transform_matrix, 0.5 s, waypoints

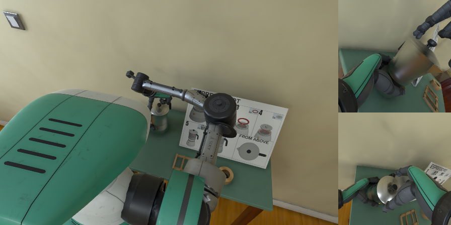R 533 15 176, 0 -1 -100, 85 -52 0, 96, tips 15 -12 123, 23 106 124, 6 107 125, -10 40 66, -21 39 59. L 533 11 45, -34 -90 -26, -94 35 -1, 78, tips 16 1 125, 21 -90 126, 4 -95 126, -12 -97 122, -28 -92 108. Base. Camera -124 -202 876, 66 16 -74, 29 -96 4
right matrix: 0.522 0.853 -0.002 0.533 0.853 -0.522 -0.008 0.015 -0.008 0.003 -1.000 0.176; gripper: 0.096; thumb: 0.015 -0.012 0.123; index: 0.023 0.106 0.124; middle: 0.006 0.107 0.125; ring: -0.010 0.040 0.066; little: -0.021 0.039 0.059
left matrix: -0.106 -0.935 -0.338 0.533 -0.240 0.353 -0.904 0.011 0.965 -0.015 -0.261 0.045; gripper: 0.078; thumb: 0.016 0.001 0.125; index: 0.021 -0.090 0.126; middle: 0.004 -0.095 0.126; ring: -0.012 -0.097 0.122; little: -0.028 -0.092 0.108
base: 0.000 0.000 0.000

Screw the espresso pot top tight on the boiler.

right matrix: -0.516 0.856 -0.003 0.533 0.856 0.516 -0.004 0.014 -0.002 -0.005 -1.000 0.175; thumb: 0.015 -0.011 0.123; index: 0.023 0.106 0.125; ring: -0.010 0.041 0.065
left matrix: -0.102 -0.936 -0.338 0.533 -0.240 0.353 -0.904 0.011 0.965 -0.011 -0.261 0.045; gripper: 0.063; thumb: 0.014 -0.023 0.125; index: 0.021 -0.080 0.127; middle: 0.004 -0.088 0.125; ring: -0.012 -0.092 0.122; little: -0.028 -0.091 0.109
